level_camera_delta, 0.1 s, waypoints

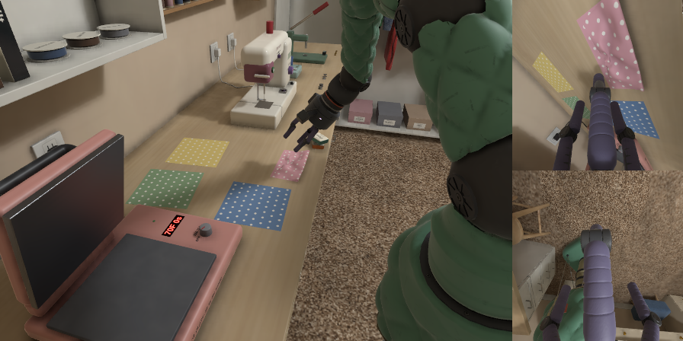R 588 319 867, 0 100 0, 88 0 47, 102. L 112 455 836, -54 82 16, 79 57 -24, 46. Camera 553, 0 56 83, 100 0 0

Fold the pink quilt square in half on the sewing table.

R500500500500500500500 L498523508499500499500
